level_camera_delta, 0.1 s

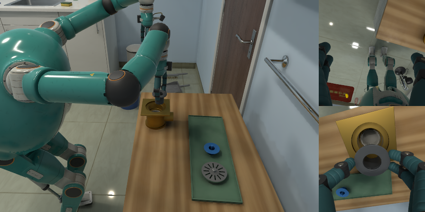R 5 486 802, 1 100 0, 18 0 98, 53, tips 0 -36 145, 12 34 146, -12 34 147. L -53 391 1086, 0 100 0, 22 0 -98, 126, tips 0 75 145, 12 -74 147, -12 -74 147. Base. Camera 1439, 1 57 82, 100 -1 0

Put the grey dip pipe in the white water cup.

R487509500500500501485t500504499i500497499m500496500 L500500500 B500500500
